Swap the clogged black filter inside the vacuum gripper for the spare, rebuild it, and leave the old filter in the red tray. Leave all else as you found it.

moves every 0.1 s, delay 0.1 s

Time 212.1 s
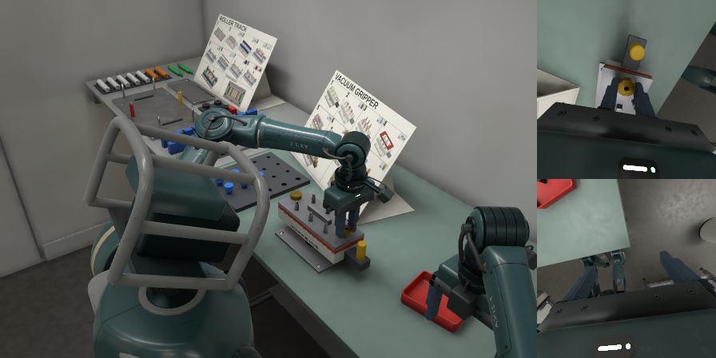C533 R574659378500600499557499418110e565637312 L542682473500600500419500441027e470628496

L500504500
L500502500500501500500
L500501500500505500500
L500501500500513500500
L500501500500532500500e500503501
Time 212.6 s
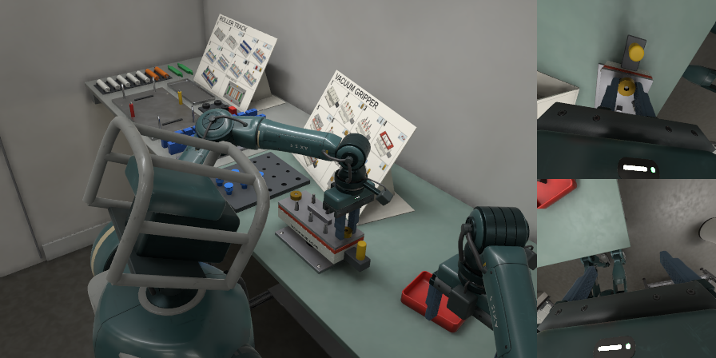C533 R574659378500600499557499418110e565637312 L542683473500600500418500443027e470628496

L500501500500550500500
L500501500500558500500
L500501500500559500500
L500501500501558500500
L499501500501558500500
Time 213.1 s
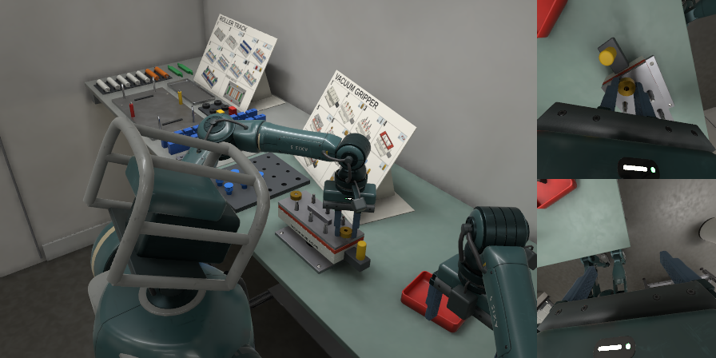C533 R574659378500600499557499418110e565637312 L542683473500600500404500527027e471632497

L499501500500558500500e501506503
L499502500501559500500
L499502500501559500500
L499502501500559501500
L499502501501559501500
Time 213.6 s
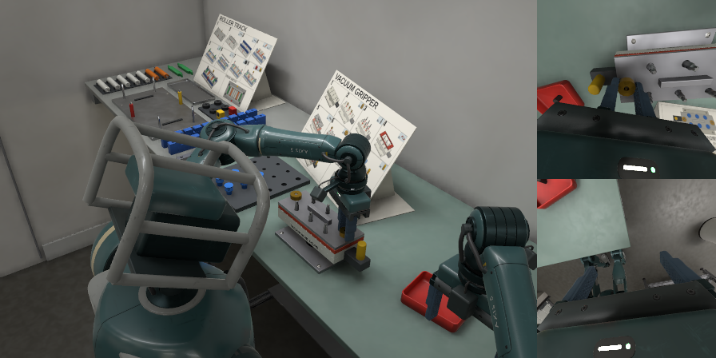C533 R574659378500600499557500418110e565637312 L542683473500600500482500598027e472637499

L499502501501559500500
L499502501501558500500
L499502501501558500500e501504501
L499502501501559500500
L499502501501558500500
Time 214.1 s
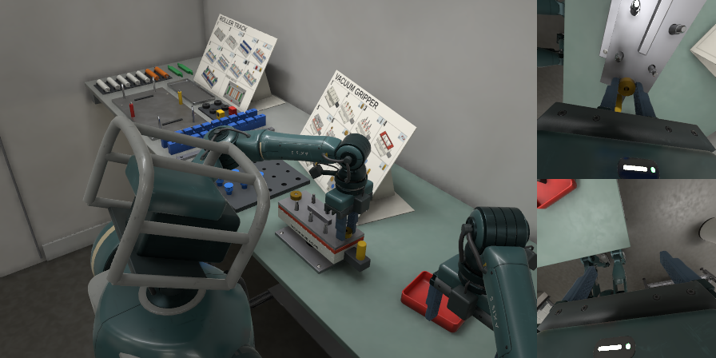C533 R574659378500600499557500418110e565637312 L542684473500600499581500559027e473641500

L499502501501559500500
L500502501501559500500
L500502501501559500500
L500502501501558500500e501503500
L500502501501559499500
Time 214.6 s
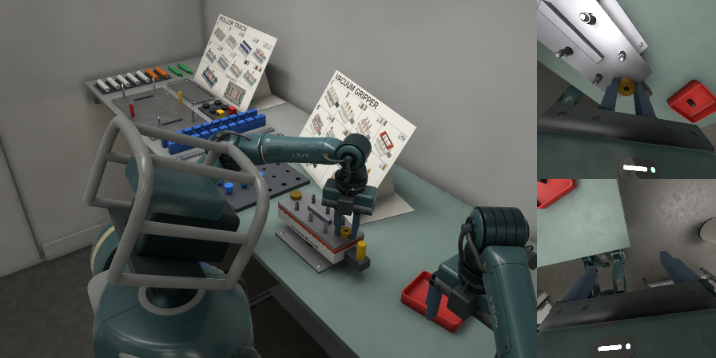C533 R574659378500600499557500418110e565637312 L542684473500600499589500454027e474644500

L500502501501559499500
L500502501501558500500
L500502501501554500500
L500502501501534500500
L500501501501512500500
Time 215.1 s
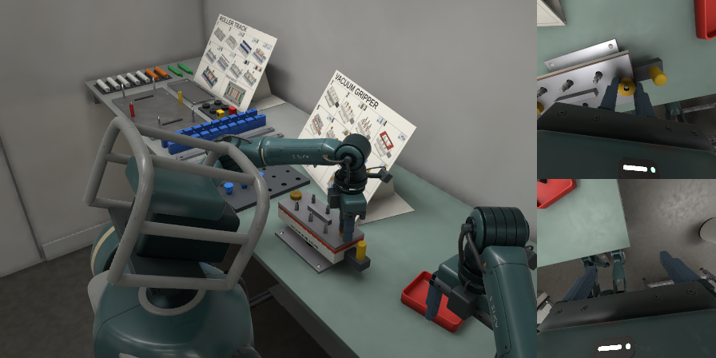C533 R574659378500600499557500418110e565637312 L542684473500600500501500400027e475647501

hold
hold
L500502501500494500514
L500502500500486500511
L500500500501469500500
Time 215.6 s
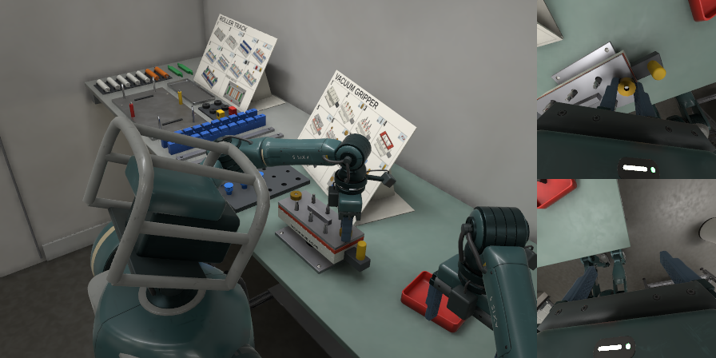C533 R574659378500600499557499418110e565637312 L542684473500600499493499400032e475647501

L500499500501453500500e498492499
L501500500500446499500
L500500500500445499500
L500500500500445500500
L500500500499446500500
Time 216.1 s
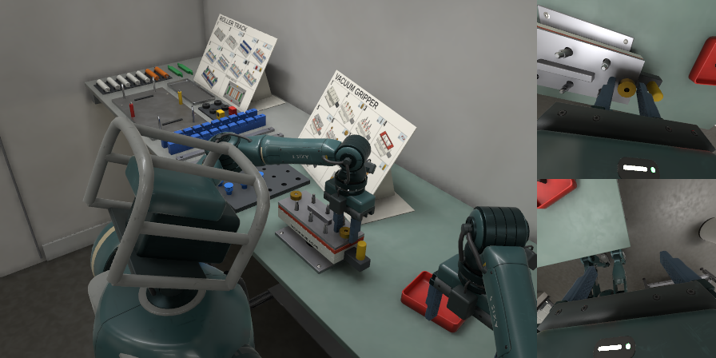C533 R574659378500600499557499418110e565637312 L542684473500600500569500428038e474645501

L500500500499446500500
L500500500500445500500
L500500500500445500500e498492499
L500500500500446500500
L500500500500446499500
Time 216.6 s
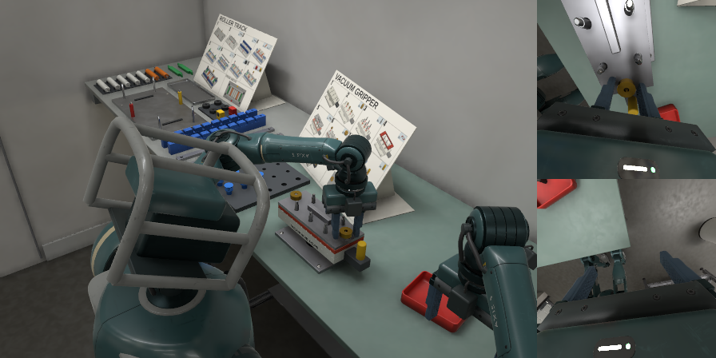C533 R574659378500600499557499418110e565637312 L542684473500600500597500523038e473642500

L500500500500445499500
L500499500500445500500
L500500500499445500500e498492498
L500500500499446500500
L500499500500446500500
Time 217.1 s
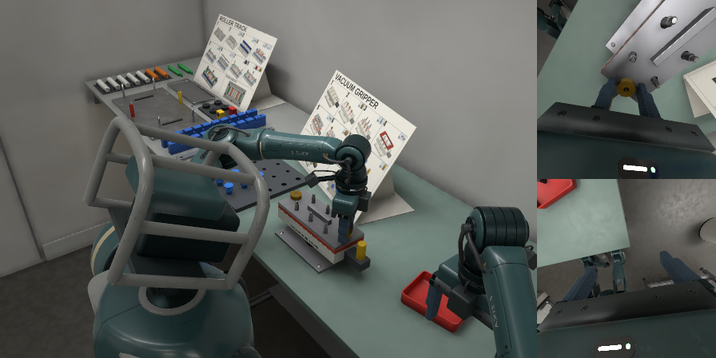C533 R574659378500600499557499418110e565637312 L542684473500600500530500595038e472639499

L500500500500446500500
L500500500500445500500
L500500500500445500500
L500500500500445500500
L500500500500445500500e499489496
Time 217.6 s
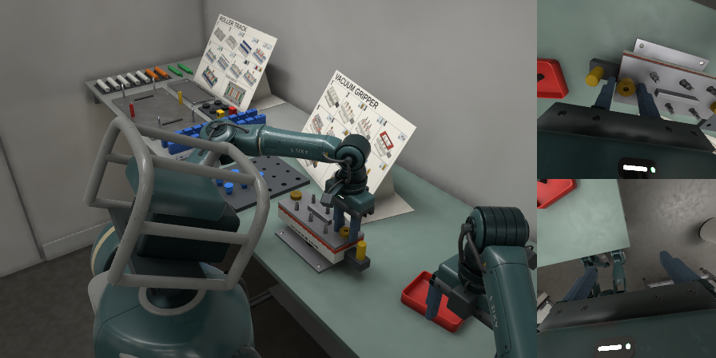C533 R574659378500600499557499418110e565637312 L542684473500600500433500575038e472635499

L500500500500446500500
L500500500500446499500
L500501500500446500500
L500500500499445500500
L500500500500449500500
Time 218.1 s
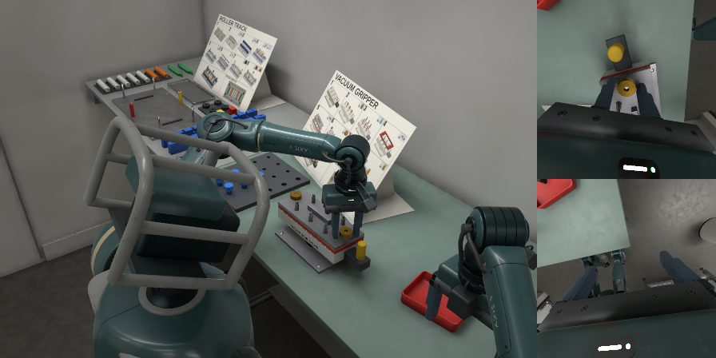C533 R574659378500600499557499418110e565637312 L542684473500600500402500480038e471630497

L500499500500468500500
hold
hold
hold
L500501500500500500500
L500500500500501500486
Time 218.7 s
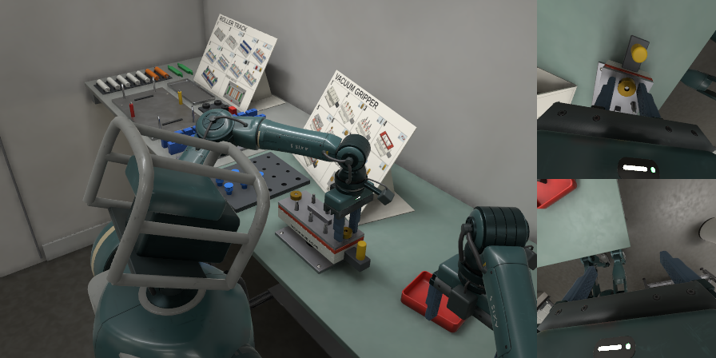C533 R574659378500600499557499418110e565637312 L542684473500600500423500437038e470628496

L500500500500506500500
L500499500500514500500
L500499500500532500500
L500499500500549500500e500505503
L500500500500557500495
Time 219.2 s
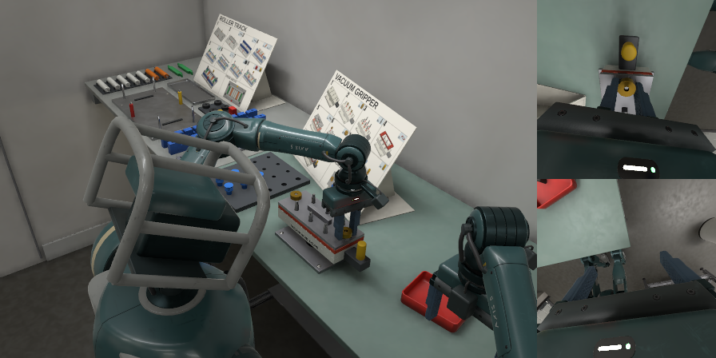C533 R574659378500600499557499418110e565637312 L542684473500600500405500468027e471630496

L500500500500559500500
L500500500500559500500
L500500500501559500500
L500500500501559500500
L500500500500559500500
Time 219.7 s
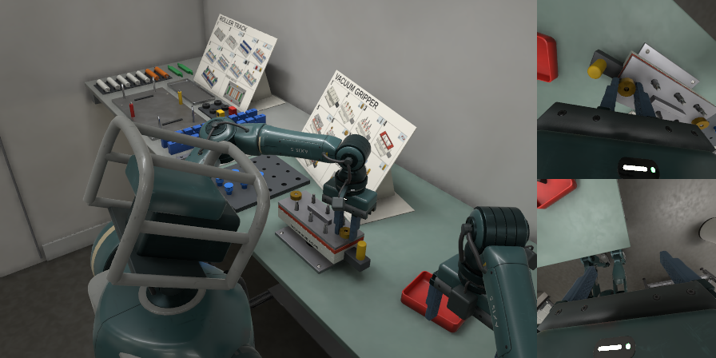C533 R574659378500600499557499418110e565637312 L542684473500600500429500570027e472635498

L500500500500559500500e501505501
L500500500501559500500
L500500500501560500500
L499500500500559500500
L499500501500559500500
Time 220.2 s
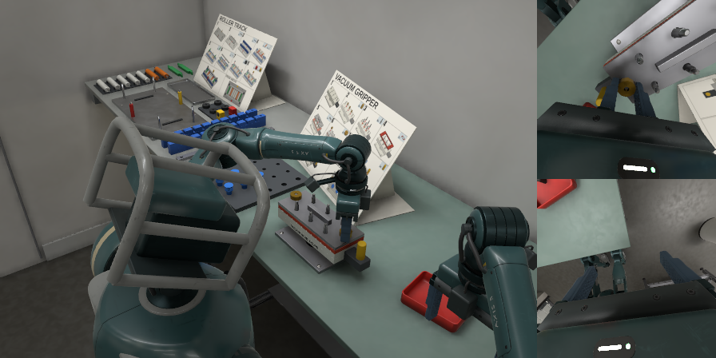C533 R574659378500600499557499418110e565637312 L542684473500600500533500594027e472639499

L500500501501559500500
L500500501501559500500
L500500501501558500500e500503501
L500500501501558500500
L500500501500559500500
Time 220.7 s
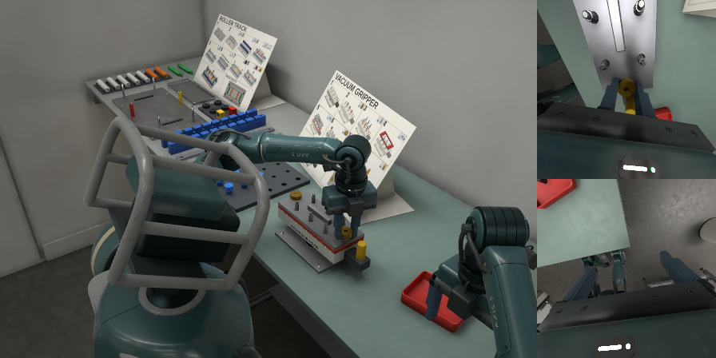C533 R574659378500600499557500418110e565637312 L542684473500600500599500512027e473642500

L500500501500559500500
L500500501501558500500
L500500501501559500500
L500500501501559500500e501502500
L500500501501558500500
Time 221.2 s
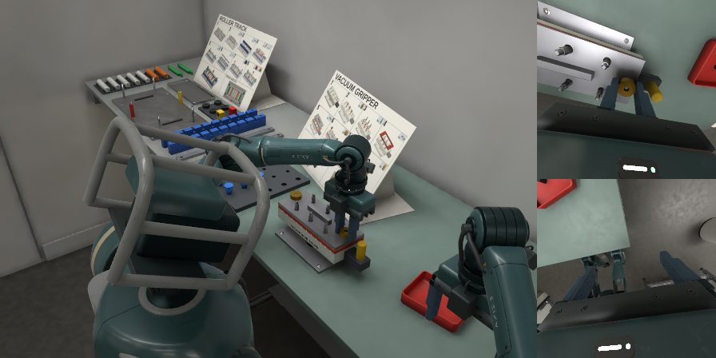C533 R574659378500600499557499418110e565637312 L542684473500600500555500416027e474646501

L500500500500555500500
L500500500500535500500
hold
L500500500500502500500
hold
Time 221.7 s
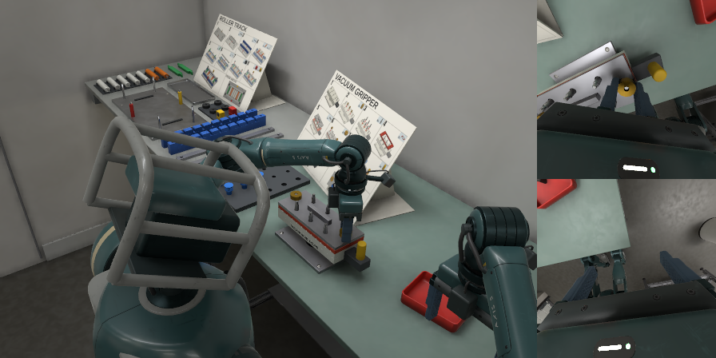C533 R574659378500600499557499418110e565637312 L542684473500600500494500400027e475647501

hold
L500500500501494500515
L500500500500486500511
L500500500500470500500
L500500500500454500500
L500500500500446500500e497493500
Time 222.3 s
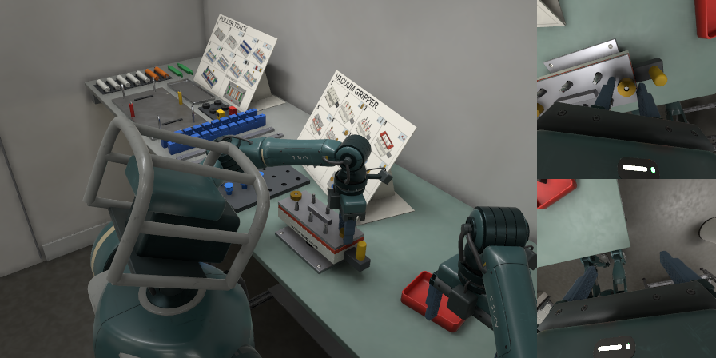C533 R574659378500600499557499418110e565637312 L542684473500600500518500402038e475647501

L500500500500445500500
L499500500500446500500
L500500500500445499500
L500500500500446499500
L500500500499445500500
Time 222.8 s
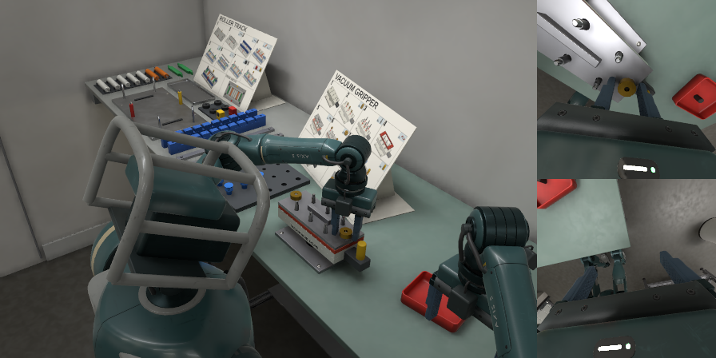C533 R574659378500600499557499418110e565637312 L542684473500600500593500464038e474644500

L500500500499445500500
L500500500500446500500e497492499
L500500500500446500500
L500500500500445500500
L500500500500445499500
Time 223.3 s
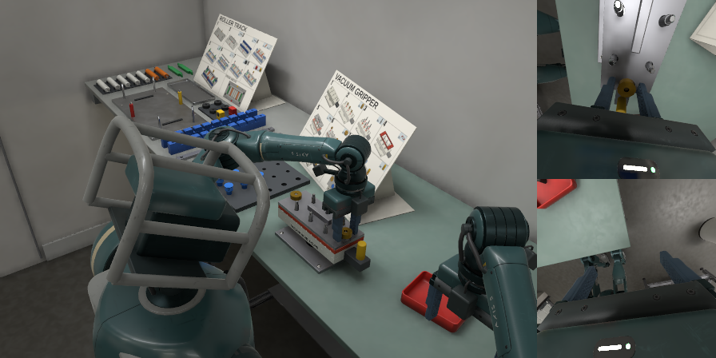C533 R574659378500600499557499418110e565637312 L542684473500600500578500562038e473641500

L500500500500446499500
L500500500500446500500
L500500500499445500500e497491498
L500500500499446500500
L500499500500446500500
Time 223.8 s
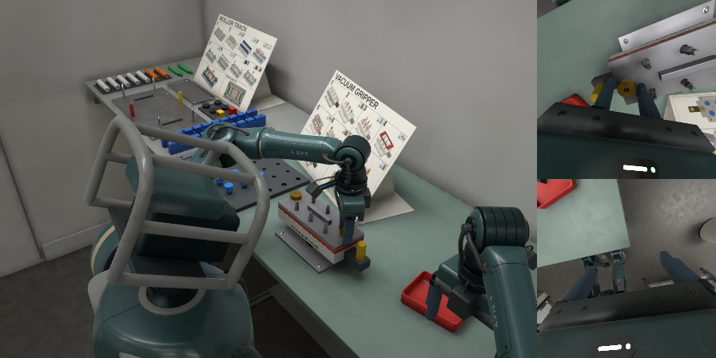C533 R574659378500600499557499418110e565637312 L542684473500600500485500599038e472638499

L500499500500446500500
L500500500500445500500
L500500500500446500500
L500500500500445500500
L500500500500445500500e498489496
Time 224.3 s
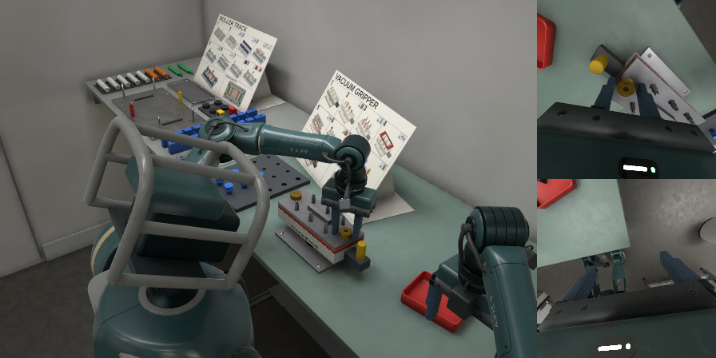C533 R574659378500600499557499418110e565637312 L542684473500600500408500538038e471634498

L500500500500445500500
L500500500500445500500
L500500500500449500500
L500500500500469499500
L500500500500489499500
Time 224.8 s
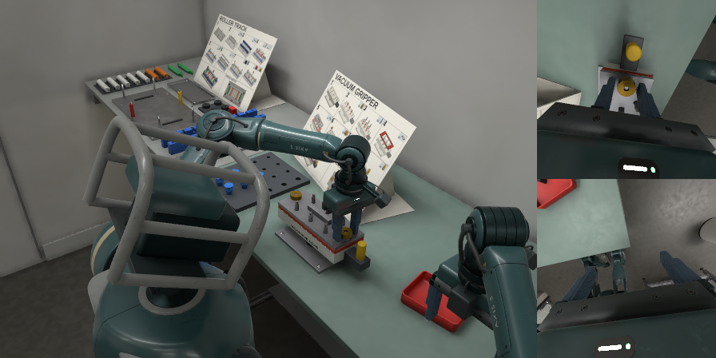C533 R574659378500600499557499418110e565637312 L542684473500600500419500441038e471629496

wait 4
L500500501
hold
hold
hold
L500500500500506501485
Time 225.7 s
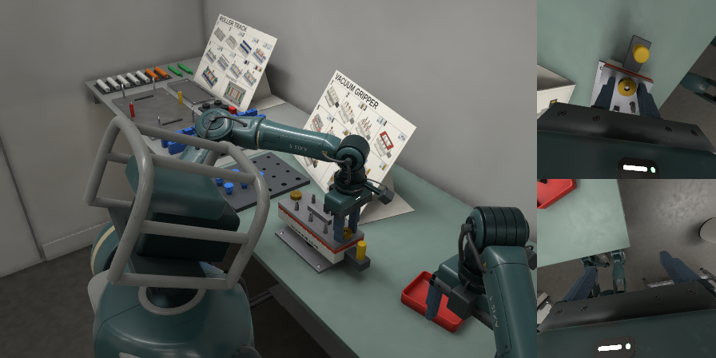C533 R574659378500600499557499418110e565637312 L542684474501600500425501434038e470628496

L500500500500515501500
L500501500500532500500
L500500500500549500500
L500500500500557500500
L500500500500559500500e501507503
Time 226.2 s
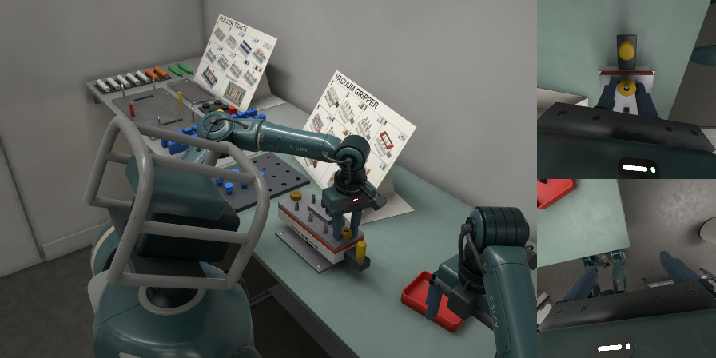C533 R574659378500600499557499418110e565637312 L542684474500600500403500474030e471631497

L500500500500559500500
L499500500500559500493
L499500500500559500504
L499500500501559500500
L498500500501560500500
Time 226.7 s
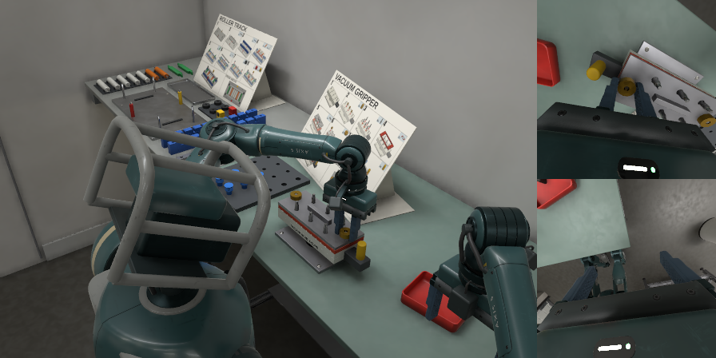C533 R574659378500600499557500418110e565637311 L542684473500600500434500575029e472636499

L498500500501559500500e501505501
L498500501501559501500
L498500501501559501500
L498500501501559501500
L498500502501558501500
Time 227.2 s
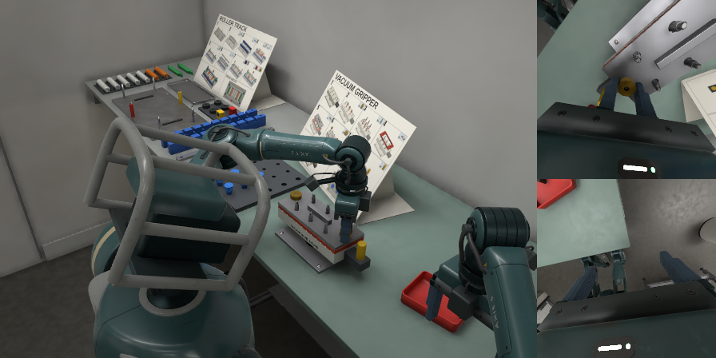C533 R574659378500600499557500418110e565637312 L542684473501600500540500592029e473640500

L498500502501558501500
L499500502501558500500e500503501
L499500502501559500500
L499500502501559500500
L499500502501558500500
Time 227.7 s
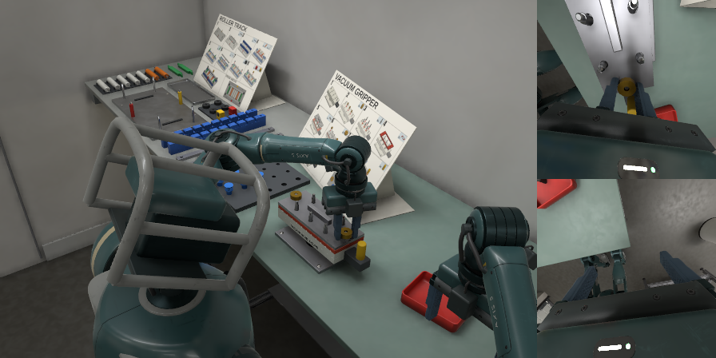C533 R574659378500600499557500418110e565637312 L542685473500600500600500505029e473643500

L500500502501559500500
L500500502501559500500
L500500502501559500500e501501500
L500500502501559500500
L500500502501555500500
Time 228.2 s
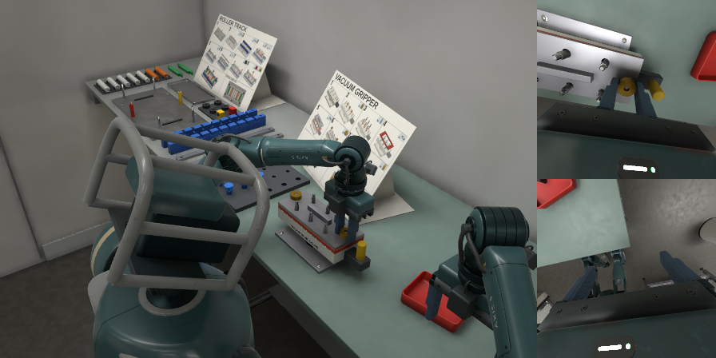C533 R574659378500600499557500418110e565637312 L542685473500600500548500412029e474646501

L501500501501534500500
L501500501
hold
L501500501500500500500
hold
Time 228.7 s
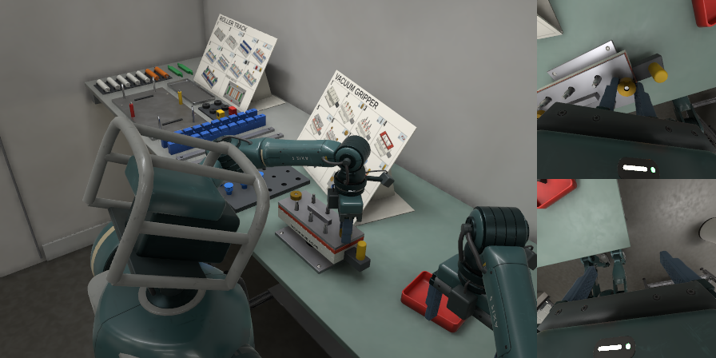C533 R574659378500600499557499418110e565637312 L542685473500600500498500400029e474647501

hold
L501500501500494500514
L501500501500485500509
L500500500500469500500
L500500499500454500500
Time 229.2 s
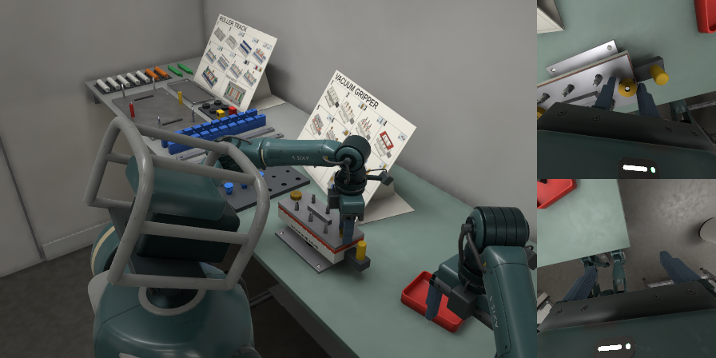C533 R574659378500600499557499418110e565637312 L542685474500600500508500400038e474647501

L500500500500447500500
L500500500500445500500
L500500500500445500500e496492500
L500500500500445500500
L500499500500446499500
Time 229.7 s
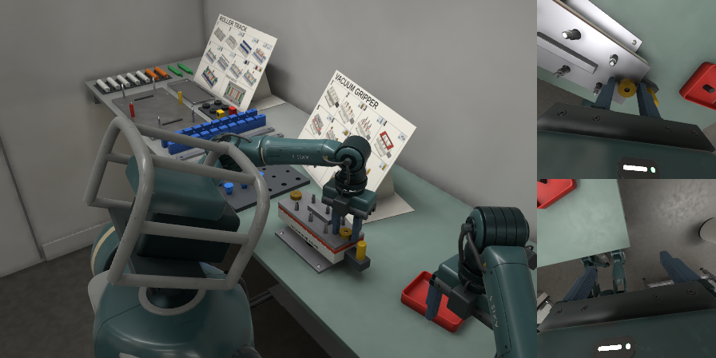C533 R574659378500600499557499418110e565637312 L542685473500600500586500450038e474645501

L500500500500446499500
L500500500499445500500
L500500500499446500500
L500500500500445500500
L500500500500445500500e499492498
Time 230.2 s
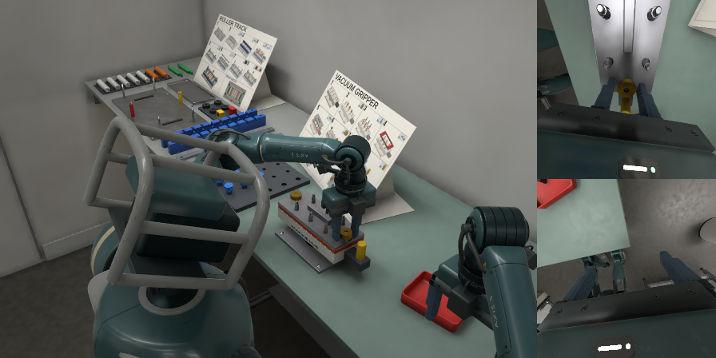C533 R574659378500600499557499418110e565637312 L542685474500600500588500548038e473642500

L500500500500446500500
L500500500500445500500
L500500500500445500500
L500500500500445499500
L500500500500446499500
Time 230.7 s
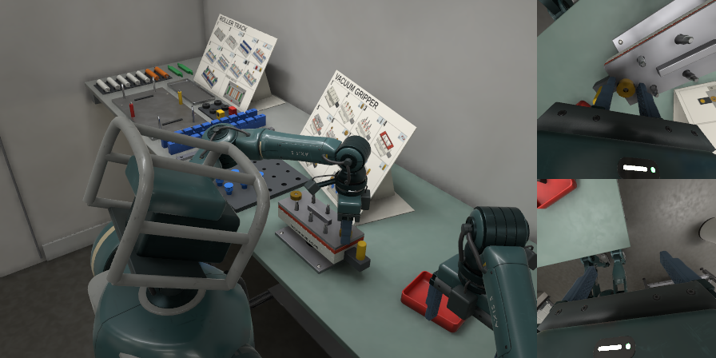C533 R574659378500600499557499418110e565637312 L542685474500600500502500600038e472639500

L500500500500446500500e498490497
L500500500499446500500
L500499500500445500500
L500500500500445500500
L500500499500446500500
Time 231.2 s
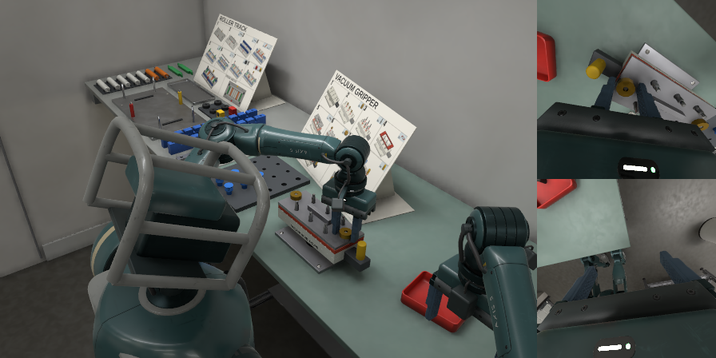C533 R574659378500600499557499418110e565637312 L542685474500600500415500553038e471634498

L500500500499446500500
L500500500500445500500
L500500500500445500500e498488495
L500500500500449500500
L500500500500468500500
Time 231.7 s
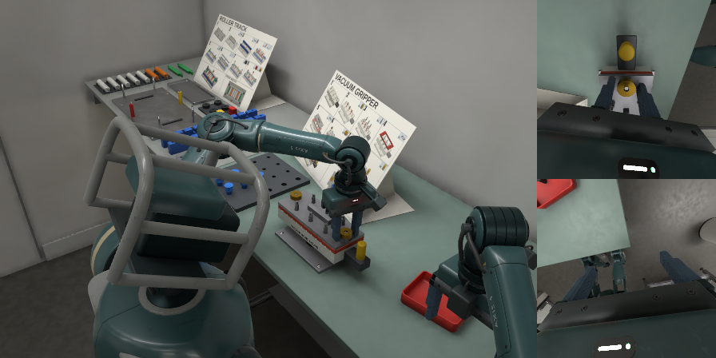C533 R574659378500600499557499418110e565637312 L542685473500600500411500454038e471630497

L500500500500489500500
hold
hold
L500500500500506500486
L500500500500515500500
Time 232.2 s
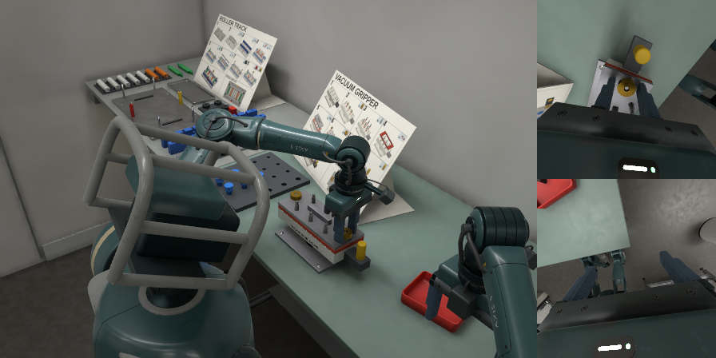C533 R574659378500600499557499418110e565637312 L542685473500600500428500431038e470628496

L500500500500532500500
L500500500500549500500
L500500500500558500500
L499500500500559500493
L499500500500559500504
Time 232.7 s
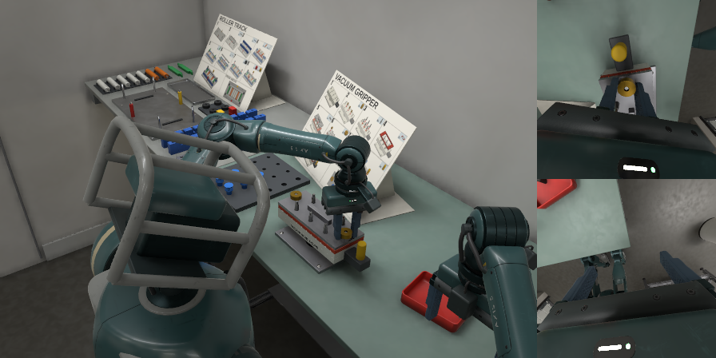C533 R574659378500600499557499418110e565637312 L542685473500600500400500492029e471632498

L499500500500559500500
L499500500501559500500e500505502
L499500500501559500500
L499500500501559500500
L498500500501559501500
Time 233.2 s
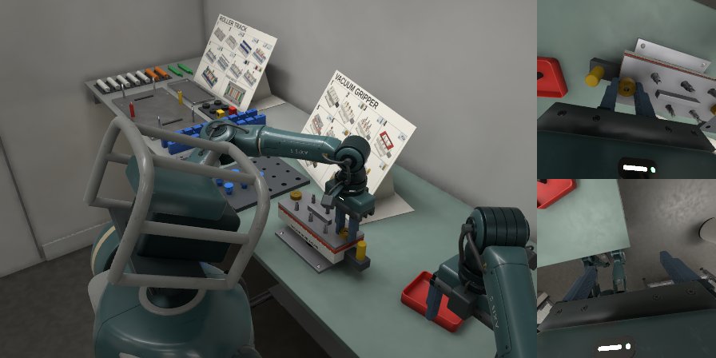C533 R574659378500600499557500418110e565637312 L542685473501600500449500586027e472636499

L498500500501558501500
L498501500501559501500
L498501501501559500500
L498501501501558500500e501504501
L498501501501559501500
